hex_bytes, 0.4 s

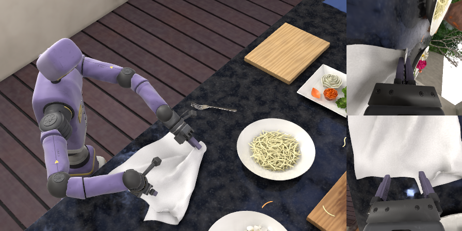R -183 1369 851, 16 91 38, 82 9 -56, 63. L 5 1373 1029, 67 58 -48, 47 -82 -34, 2. Camera 1440, -5 75 65, 100 6 0

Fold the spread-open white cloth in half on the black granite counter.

802A4D81874E8027A8011802804804800800800FD6
